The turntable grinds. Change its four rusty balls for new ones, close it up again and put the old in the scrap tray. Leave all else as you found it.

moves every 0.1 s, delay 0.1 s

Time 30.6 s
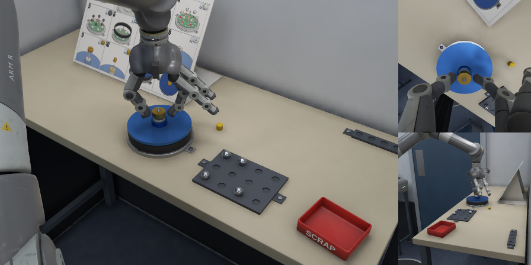C538 R478654471500600500600500497038t500468676i530625657m500529678r470625657e433547392

R500500499500549500500
R499500500500550500500e480518505
R500500500499550500500
R500501500499550500500
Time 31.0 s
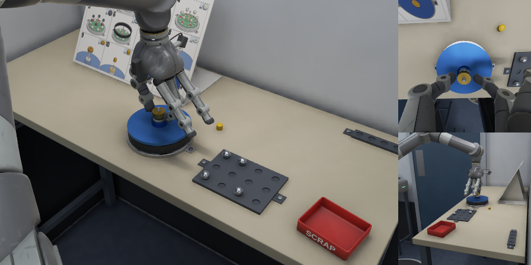C538 R478654471500600500569500428038t500468676i530625657m500529678r470625657e425553394

R500501499500550500500e480524505
R499500499500550500500
R499500500500550500500
R500500501500549500500
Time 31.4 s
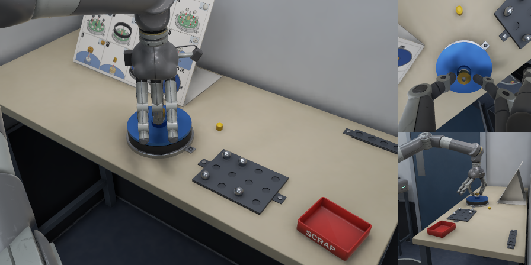C538 R478654471500600500498500400038t500468676i530625657m500529678r470625657e417563396

R500500500500550500500
R499500500500550500500e489526505
R500501500499549500500
R501501500499547500500
